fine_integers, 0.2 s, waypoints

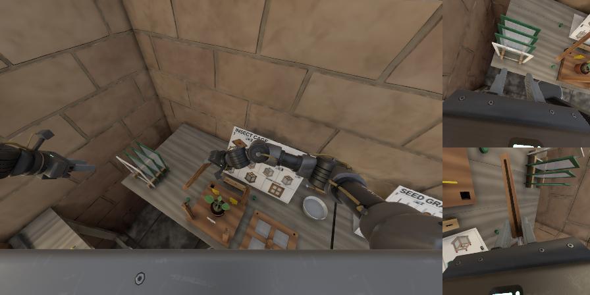R 518 62 204, 32 64 -70, 9 71 69, 21. L 408 497 360, 46 -21 -86, -42 -91 0, 38. Base. Head 0 52. Camera 126 1 830, 62 0 -79, 0 -100 0
51824,6219,20416,2967,26586,10571,2142,40834,49683,36025,28570,-6357,7748,3842,0,0,0,8,9062

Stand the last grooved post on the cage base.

50894,6045,21900,-637,26122,9688,825,40822,49686,36033,28572,-6357,7749,3842,8,0,5,5,9060
